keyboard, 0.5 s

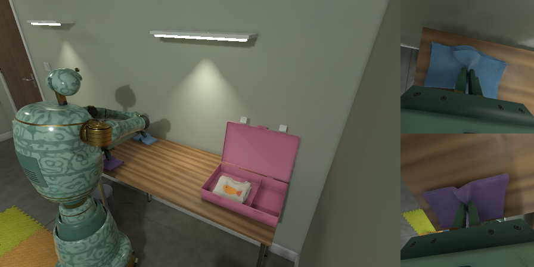R -612 840 1229, 0 100 0, 86 0 -51, 8. L -441 840 1547, 18 93 33, 87 2 -50, 7. Base. Camera 877, 0 47 89, 100 -1 0

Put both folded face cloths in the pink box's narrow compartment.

R> r9 w1 x3 L> r9 x2
